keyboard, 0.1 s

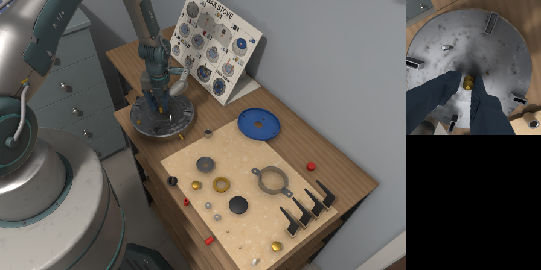R -143 828 780, 0 100 0, 99 0 -11, 22. Camera 893, 0 78 62, 100 1 0

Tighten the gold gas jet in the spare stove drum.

> r1 q3
